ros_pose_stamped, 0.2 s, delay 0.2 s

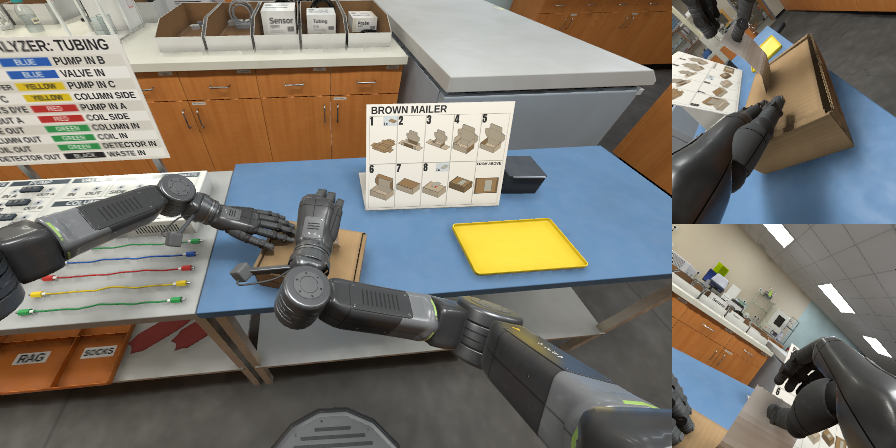R 487 16 989, 74 -12 -67, 66 -11 75, 23, tips 15 27 125, 22 65 126, 4 65 125, -13 65 122, -27 67 109. L 516 175 845, 1 -18 -98, -2 98 -18, 30, tips 55 -104 75, 27 -144 97, 4 -153 102, -18 -145 98, -40 -123 85. Base. Head -3 46. Camera 87 -2 1398, 67 -4 -74, -5 -100 0
right_pose: {position: {x: 0.4872, y: 0.0164, z: 0.9894}, orientation: {x: 0.695, y: 0.592, z: 0.264, w: 0.311}}
right_gripper: {position: 0.0227}
right_thumb: {thumb_x: 0.0150, thumb_y: 0.0273, thumb_z: 0.1248}
right_index: {index_x: 0.0216, index_y: 0.0652, index_z: 0.1257}
right_middle: {middle_x: 0.0038, middle_y: 0.0648, middle_z: 0.1255}
right_ring: {ring_x: -0.0125, ring_y: 0.0651, ring_z: 0.1216}
right_little: {little_x: -0.0275, little_y: 0.0672, little_z: 0.1092}
left_pose: {position: {x: 0.5164, y: 0.1751, z: 0.8449}, orientation: {x: -0.011, y: 0.996, z: -0.088, w: 0.005}}
left_gripper: {position: 0.0298}
left_thumb: {thumb_x: 0.0552, thumb_y: -0.1037, thumb_z: 0.0745}
left_index: {index_x: 0.0271, index_y: -0.1438, index_z: 0.0970}
left_middle: {middle_x: 0.0044, middle_y: -0.1534, middle_z: 0.1016}
left_ring: {ring_x: -0.0181, ring_y: -0.1446, ring_z: 0.0976}
left_little: {little_x: -0.0399, little_y: -0.1231, little_z: 0.0849}
base: {forward: 0.0000, left: 0.0000, turn_left: 0.000}
head: {pan: -0.050, tilt: 0.801}

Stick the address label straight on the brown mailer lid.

right_pose: {position: {x: 0.4874, y: 0.0165, z: 0.9994}, orientation: {x: 0.687, y: 0.585, z: 0.280, w: 0.329}}
right_gripper: {position: 0.0236}
right_thumb: {thumb_x: 0.0150, thumb_y: 0.0263, thumb_z: 0.1248}
right_index: {index_x: 0.0216, index_y: 0.0659, index_z: 0.1263}
right_middle: {middle_x: 0.0039, middle_y: 0.0643, middle_z: 0.1256}
right_ring: {ring_x: -0.0128, ring_y: 0.0650, ring_z: 0.1216}
right_little: {little_x: -0.0275, little_y: 0.0673, little_z: 0.1092}
left_pose: {position: {x: 0.5164, y: 0.1753, z: 0.8446}, orientation: {x: -0.011, y: 0.996, z: -0.087, w: 0.005}}
left_gripper: {position: 0.0290}
left_thumb: {thumb_x: 0.0554, thumb_y: -0.1034, thumb_z: 0.0748}
left_index: {index_x: 0.0269, index_y: -0.1437, index_z: 0.0966}
left_middle: {middle_x: 0.0041, middle_y: -0.1513, middle_z: 0.1047}
left_ring: {ring_x: -0.0181, ring_y: -0.1445, ring_z: 0.0977}
left_little: {little_x: -0.0400, little_y: -0.1234, little_z: 0.0846}
base: {forward: 0.0000, left: -0.0001, turn_left: 0.000}
head: {pan: -0.052, tilt: 0.800}
